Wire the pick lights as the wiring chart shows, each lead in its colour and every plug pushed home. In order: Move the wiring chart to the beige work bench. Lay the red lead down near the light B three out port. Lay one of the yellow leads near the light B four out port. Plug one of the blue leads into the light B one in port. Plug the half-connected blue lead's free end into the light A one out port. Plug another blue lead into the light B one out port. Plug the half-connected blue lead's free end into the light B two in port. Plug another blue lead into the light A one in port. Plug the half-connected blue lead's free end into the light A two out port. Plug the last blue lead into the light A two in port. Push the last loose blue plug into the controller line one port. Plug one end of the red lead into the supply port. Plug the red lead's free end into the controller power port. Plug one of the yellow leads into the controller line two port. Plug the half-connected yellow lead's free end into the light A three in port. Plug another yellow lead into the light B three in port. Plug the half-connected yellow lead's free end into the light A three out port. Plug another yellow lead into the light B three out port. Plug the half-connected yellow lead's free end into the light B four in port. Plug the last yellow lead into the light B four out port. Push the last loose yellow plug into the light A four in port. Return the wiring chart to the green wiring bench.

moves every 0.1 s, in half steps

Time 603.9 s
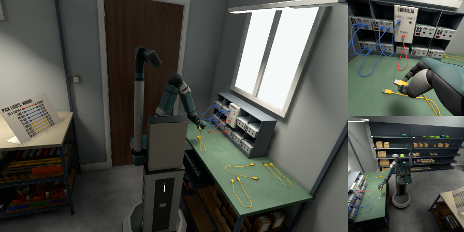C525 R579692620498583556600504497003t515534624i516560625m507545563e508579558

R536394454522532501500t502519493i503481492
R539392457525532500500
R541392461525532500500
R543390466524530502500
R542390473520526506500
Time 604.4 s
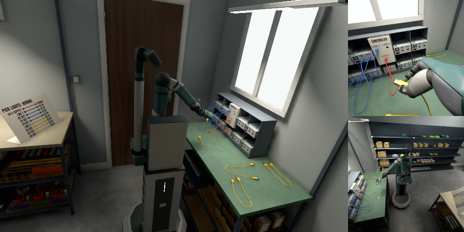C525 R588665611515570570596508472003t515534624i516559625m507545563e489577544

R538388480515522510500
R530382487509516514500
R520378493501512519500
R506378494498508521500
R493378492497508523500
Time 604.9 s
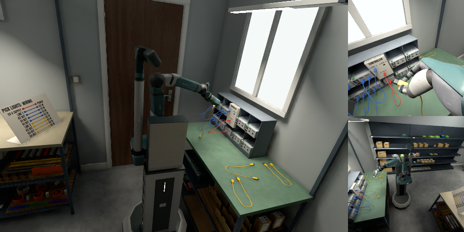C525 R596630607517567573587525457003t515534624i516559625m507545563e481577541

R480384487495506522500
R471394487495506522500
R467412485495504518500
R469434486497502514500
R477458492498502508500
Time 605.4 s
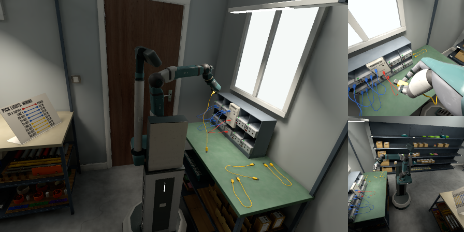C525 R588603602509571570579538451003t515534624i516559625m507545563e480577541

R488480498500500504500
Rt502516494i503484494
R499500502499500502500t502510497i502490497
Rt501508498i501492498
hold
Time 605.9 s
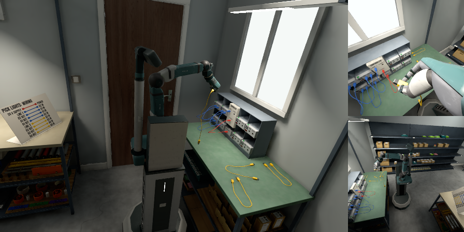C525 R586600602508572569578539451004t516534624i516560625m507545563e481577541

hold
hold
hold
hold
hold
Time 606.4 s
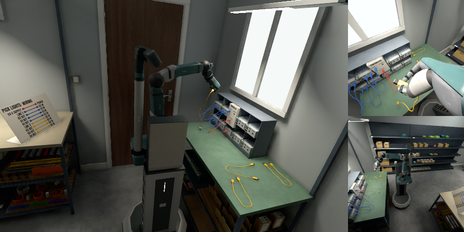C525 R586601602507572569578539451004t516534624i516560626m507545563e481577541

hold
hold
hold
hold
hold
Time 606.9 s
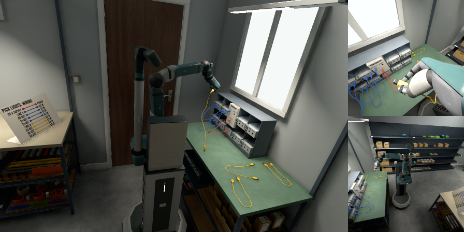C525 R586601602507572569578539451004t516534624i516560626m507545563e481577541

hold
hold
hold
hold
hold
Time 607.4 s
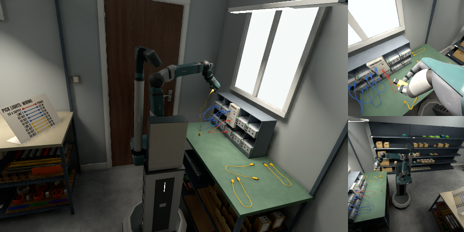C525 R586601602507572569578539451004t516534624i516560626m507545563e481577541

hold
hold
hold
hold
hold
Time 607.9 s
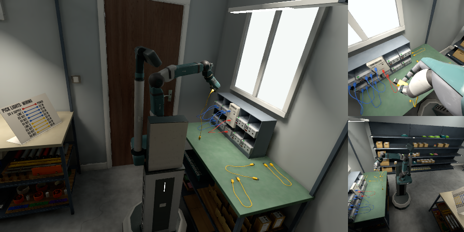C525 R586601602507572569578539451004t516534624i516560626m507545563e481577541

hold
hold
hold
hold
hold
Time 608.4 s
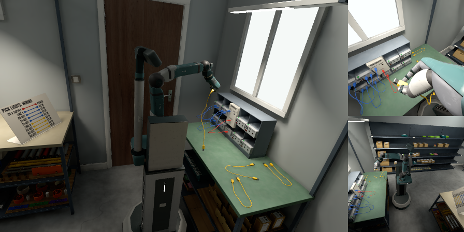C525 R586601602507572569578539451004t516534624i516560626m507545563e481577541

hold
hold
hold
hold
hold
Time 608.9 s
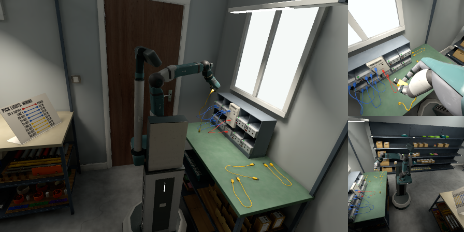C525 R586601602507572569578539451004t516534624i516560626m507545563e481577541

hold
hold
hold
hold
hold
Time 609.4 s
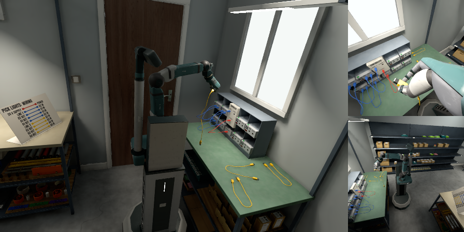C525 R586601602507572569578539451004t516534624i516560626m507545563e481577541

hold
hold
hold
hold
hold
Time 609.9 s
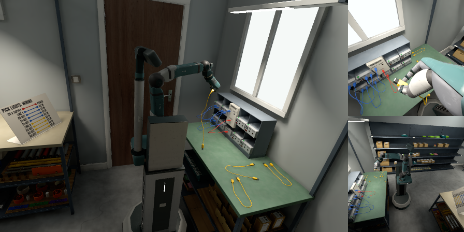C525 R586601602507572569578539451004t516534624i516560626m507545563e481577541

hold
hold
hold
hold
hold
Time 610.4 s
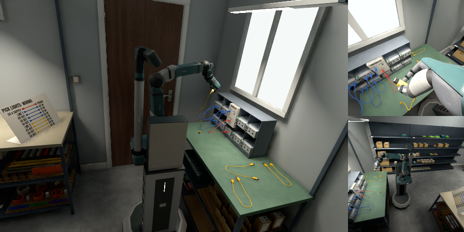C525 R586601602507572569578539451004t516534624i516560626m507545563e481577541

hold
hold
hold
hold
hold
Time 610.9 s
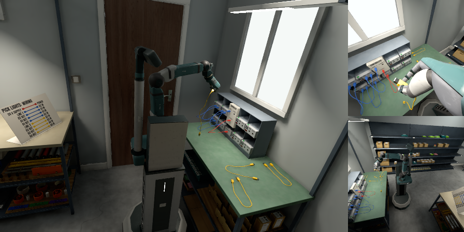C525 R586601602507572569578539451004t516534624i516560626m507545563e481577541

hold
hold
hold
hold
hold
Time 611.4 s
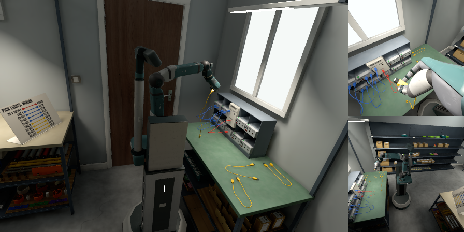C525 R586601602507572569578539451004t516534624i516560626m507545563e481577541

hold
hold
R533500488504508497500
R568500475507518492500
R590500467509522491500t501509497i502490496
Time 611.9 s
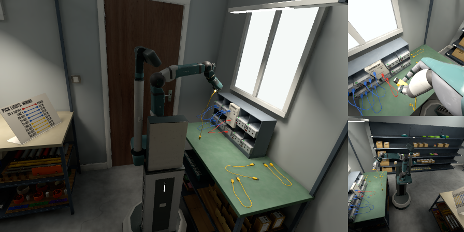C525 R594600600514570570575539447004t516534624i516560626m507545563e483577543

R600500463510524490500t501511497i502488496
R606500459511526488500t501514496i502486495
R612502456512526486500t502516494i503484494
R615504455512524486500t502518493i503482493
R612506456512524486500t502519493i503480492
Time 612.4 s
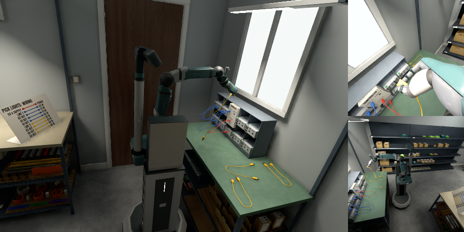C525 R620600591534561572567538436003t516534624i516560625m507545563e498577548

R603510456512520486500
R592518461509518487500
R567530468508514489500
R543544475507510492500
R516558483
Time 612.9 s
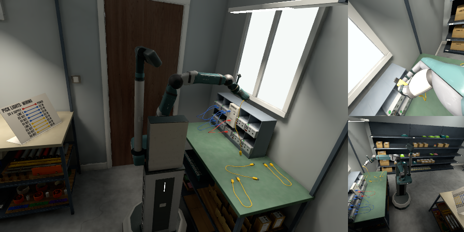C525 R645607582551550570560538429003t516534624i516559625m507545563e511578550

R497570489500502500500t502516495i503483494
R481578492498500504500t502514496i503485495
R471580496496498507500t502516495i503483494
R463582496494496511500t502518493i503481492
R458584498492496514500t502519493
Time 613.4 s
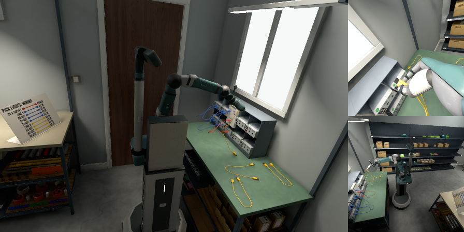C525 R639628580548554569559539429003t516534624i516559625m507545563e509578549

R456586497494496515500
R455586499494496515500
R457586500493494517500
R458588498491494516500
R458590498491494516500
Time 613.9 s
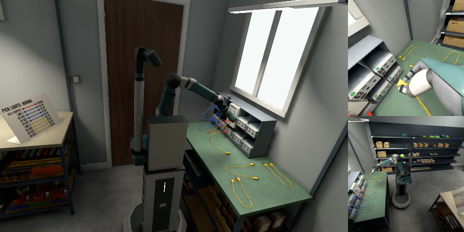C525 R627653580537564568556543429003t516534624i516559625m507545563e507578549

R457588500493494517500
R461588501493494517500
R463592501494494515500t501517494i503483494
R466594500494494515500t501511496i502489496
R467592498493494517500t501509497i502491497
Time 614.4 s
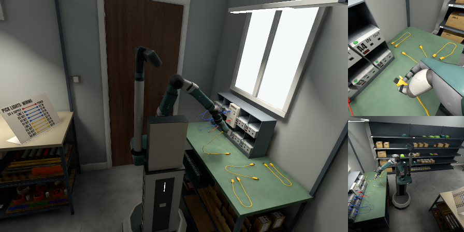C525 R616678579523572565554546430003t516534624i516559625m507545563e513579551

R475588505494492515500
R485584515495492513500t500508498i501492498
R504578530497490510500i501491497
R522570544496488507500
R538562557498488504500t501510497i501490497
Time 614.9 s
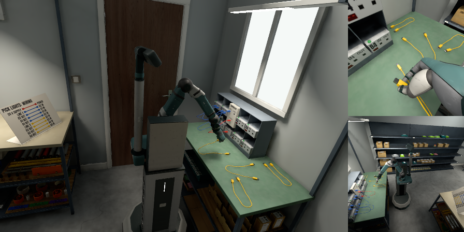C525 R614700586509577563555549432004t516533624i516559625m507545563e529585556

R545558560499490502500t501512496i501489496
R544558553500492500500t502514495i502487495
R540558544500494500500t502516494i503484494
R536556535t502518494i503483494
R533554527501498498500t502519493i504481492
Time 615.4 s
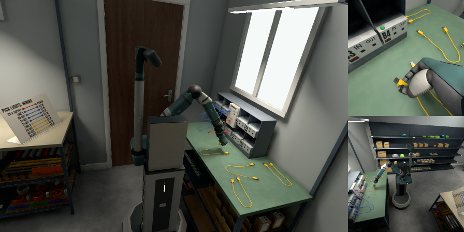C525 R625717599503577563559550436003t516534624i516559625m507545563e547598564

R529544522i503481492
R526532519501498498500
R525522516t502516495i501484494
R524518515t501510497i502490497
R519514515500498500500t500508498i501492498
